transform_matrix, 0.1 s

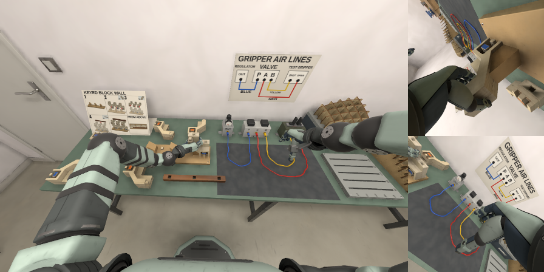R 447 -301 314, 0 0 -100, 100 -1 0, 77, tips 12 -7 104, 18 81 107, 3 85 105, -10 85 102. L 633 73 123, 96 -5 -26, 6 100 3, 53, tips 12 -9 105, 17 -74 107, 3 -75 106, -11 -75 102. Base. Camera 134 1 727, 66 2 -75, 2 -100 0
right matrix: 0.015 1.000 0.004 0.447 1.000 -0.015 0.000 -0.301 0.000 0.004 -1.000 0.314; gripper: 0.077; thumb: 0.012 -0.007 0.104; index: 0.018 0.081 0.107; middle: 0.003 0.085 0.105; ring: -0.010 0.085 0.102
left matrix: -0.255 0.061 0.965 0.633 0.046 0.998 -0.051 0.073 -0.966 0.032 -0.257 0.123; gripper: 0.053; thumb: 0.012 -0.009 0.105; index: 0.017 -0.074 0.107; middle: 0.003 -0.075 0.106; ring: -0.011 -0.075 0.102
base: 0.000 0.000 0.000

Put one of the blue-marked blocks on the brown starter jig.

right matrix: 0.015 1.000 0.005 0.447 1.000 -0.015 -0.001 -0.301 -0.001 0.005 -1.000 0.314; thumb: 0.012 -0.007 0.105; index: 0.018 0.085 0.105; middle: 0.004 0.085 0.106; ring: -0.010 0.086 0.102
left matrix: -0.257 0.063 0.964 0.633 0.045 0.998 -0.053 0.074 -0.965 0.030 -0.260 0.121; gripper: 0.038; thumb: 0.014 -0.051 0.090; index: 0.017 -0.060 0.106; middle: 0.004 -0.056 0.102; ring: -0.010 -0.066 0.102
